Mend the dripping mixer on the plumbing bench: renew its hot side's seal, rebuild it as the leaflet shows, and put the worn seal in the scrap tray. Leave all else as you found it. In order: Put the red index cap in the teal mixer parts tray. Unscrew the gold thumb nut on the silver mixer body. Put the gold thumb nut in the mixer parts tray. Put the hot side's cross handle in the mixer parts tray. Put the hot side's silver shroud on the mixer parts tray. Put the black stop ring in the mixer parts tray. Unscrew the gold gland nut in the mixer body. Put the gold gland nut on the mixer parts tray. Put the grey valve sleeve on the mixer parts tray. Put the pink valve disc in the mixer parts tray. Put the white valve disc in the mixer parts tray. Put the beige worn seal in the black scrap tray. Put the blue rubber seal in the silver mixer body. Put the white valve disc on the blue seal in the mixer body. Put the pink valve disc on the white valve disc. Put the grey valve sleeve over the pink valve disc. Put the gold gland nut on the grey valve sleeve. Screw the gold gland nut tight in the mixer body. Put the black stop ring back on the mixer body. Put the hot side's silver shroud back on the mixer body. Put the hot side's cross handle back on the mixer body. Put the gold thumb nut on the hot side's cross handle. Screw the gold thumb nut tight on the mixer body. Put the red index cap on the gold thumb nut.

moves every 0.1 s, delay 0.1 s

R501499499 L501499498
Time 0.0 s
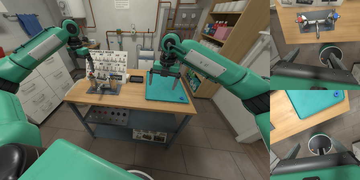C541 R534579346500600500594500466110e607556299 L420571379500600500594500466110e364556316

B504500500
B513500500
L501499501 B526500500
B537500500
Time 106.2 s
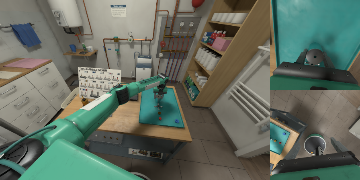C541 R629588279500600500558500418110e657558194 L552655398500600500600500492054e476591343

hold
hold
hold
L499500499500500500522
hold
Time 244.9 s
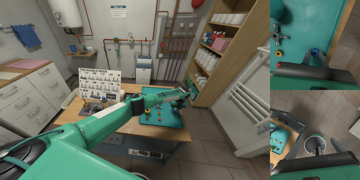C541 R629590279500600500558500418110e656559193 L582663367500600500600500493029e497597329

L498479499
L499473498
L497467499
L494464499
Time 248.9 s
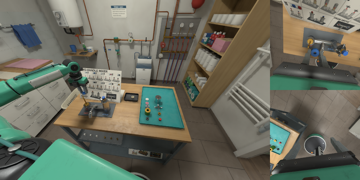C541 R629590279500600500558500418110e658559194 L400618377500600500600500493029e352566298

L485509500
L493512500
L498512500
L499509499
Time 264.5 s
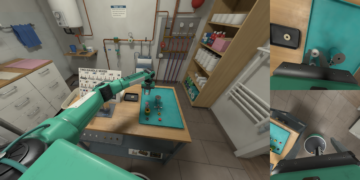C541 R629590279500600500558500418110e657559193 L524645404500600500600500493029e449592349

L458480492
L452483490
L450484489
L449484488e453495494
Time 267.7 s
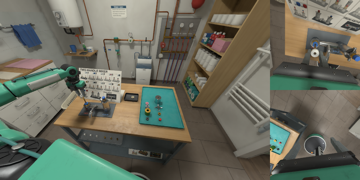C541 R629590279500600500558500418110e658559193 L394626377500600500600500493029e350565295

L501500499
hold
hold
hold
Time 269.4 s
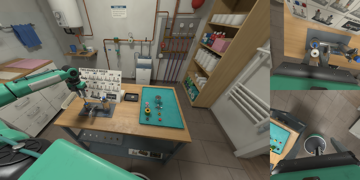C541 R629590279500600500558500418110e658559193 L395628377500600500600500493029e351565296

L500503499
L500502499
L500502498
hold
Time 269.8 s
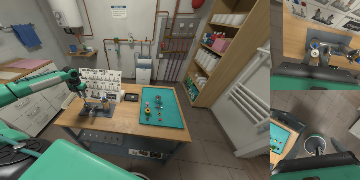C541 R629590279500600500558500418110e658559193 L395630377500600500600500493029e351566296

hold
hold
L500502499
L500506499
L500508499
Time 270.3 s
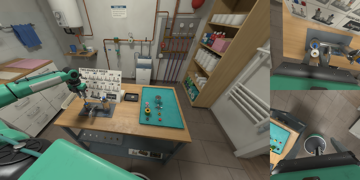C541 R629590279500600500558500418110e658559193 L395631377500600500600500493029e351566296

L500508499
L500508499
L500509499
L500509499
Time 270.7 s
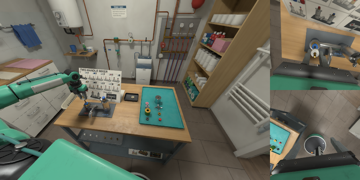C541 R629590279500600500558500418110e658559193 L395635377500600500600500493029e351566296

L500509499
L500509499
L500509499
L500509499
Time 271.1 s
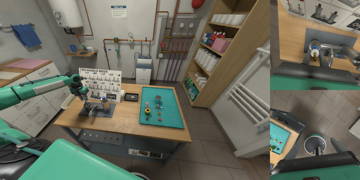C541 R629590279500600500558500418110e658559193 L395640377500600500600500493029e351567297

L501509499
L500509499
L500508499
L500506499
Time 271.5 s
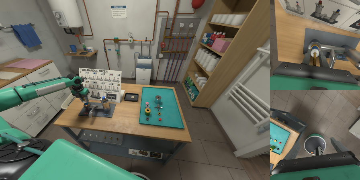C541 R629590279500600500558500418110e658559193 L395644377500600500600500493029e352568297

L500504499
L500503499
L500503499
L500502499
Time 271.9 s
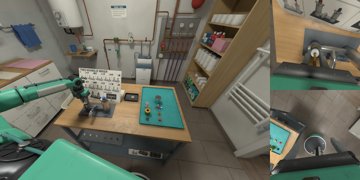C541 R629590279500600500558500418110e658559193 L395647377500600500600500493029e352569298

L500502498
L500502499
L500502499
L500503499
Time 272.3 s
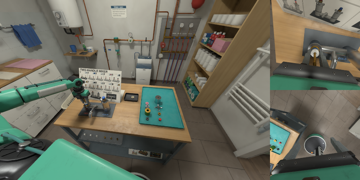C541 R629590279500600500558500418110e657559194 L395647377500600500600500493029e352569298

hold
hold
L500501499
L500500499500500500517
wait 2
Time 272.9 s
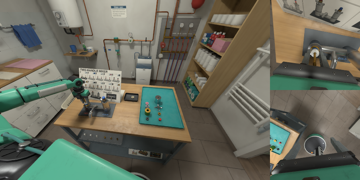C541 R629590279500600500558500418110e658559194 L395647377499600500600501493041e352569298

hold
hold
hold
hold
L500495499
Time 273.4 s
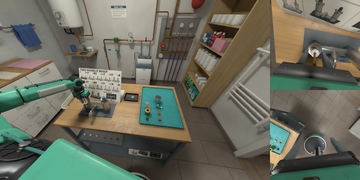C541 R629590279500600500558500418110e658559193 L395648377500600500600500493046e352569298

L500489499
L499481498
L499475498
L500471499
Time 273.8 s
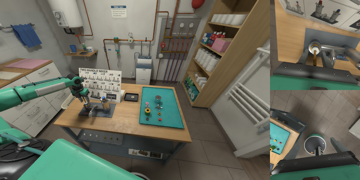C541 R629590279500600500558500418110e658559193 L394642377500600500600500493046e351568297

L500471499
L500471499
L500471500
L501472500
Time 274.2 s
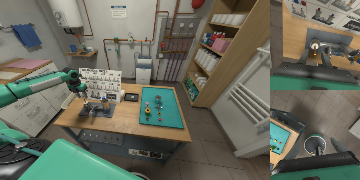C541 R629590279500600500558500418110e658559193 L394630377500600500600500493046e351566296

L504475499
L512481500
L522488502
L534495503
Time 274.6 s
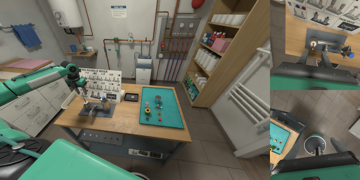C541 R629590279500600500558500418110e658559194 L398621378500600500600500493046e351565297

L543499504e514514525
L549500504
L553499505
L555500505
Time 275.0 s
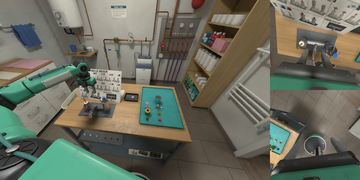C541 R629590279500600500558500418110e658559193 L417620380499600500600501493046e357571306

L556499505
L555500504e531514534
L555501504
L554503505
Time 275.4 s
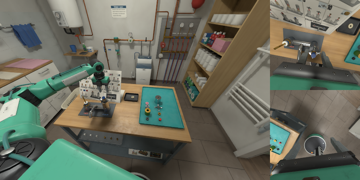C541 R629590279500600500558500418110e657559193 L440620382499600500600501493046e369578321

L555506505
L555510504
L554511504
L553513504
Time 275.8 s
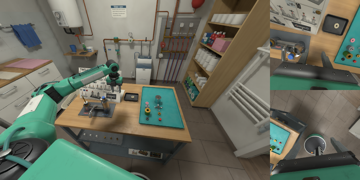C541 R629590279500600500558500418110e657559193 L464623385499600500600501493046e385584334

L552515504
L552516504e544509517
L551516505
L551517505
